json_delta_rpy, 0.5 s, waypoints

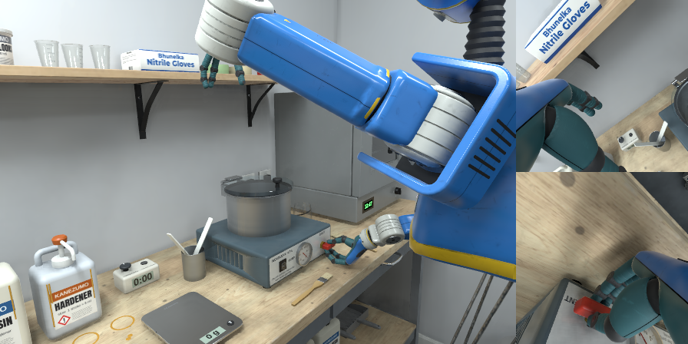R 464 -228 53, 100 -9 0, 2 27 -96, 10, tips 12 34 123, 22 56 125, 6 61 126. L 604 100 598, 0 0 -100, -100 0 0, 96, tips 15 12 123, 21 -106 124, 4 -106 125. Base. Camera -25 757 549, 61 -76 -21, -78 -62 -4

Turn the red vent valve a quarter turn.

{"right": {"position": {"x": 0.0, "y": -1.0, "z": 0.4}, "rotation": {"roll": 0.6, "pitch": -0.2, "yaw": -0.4}, "grip": 0.00, "thumb": {"thumb_x": 1.0, "thumb_y": 4.2, "thumb_z": -1.3}, "index": {"index_x": -0.3, "index_y": -2.7, "index_z": -1.1}, "middle": {"middle_x": -0.6, "middle_y": -1.7, "middle_z": -0.5}}, "left": {"position": {"x": 0.0, "y": 0.1, "z": 0.1}, "rotation": {"roll": 0.0, "pitch": -0.1, "yaw": 0.0}}, "base": {"forward": 0.0, "left": -0.1, "turn_left": 0.0}}
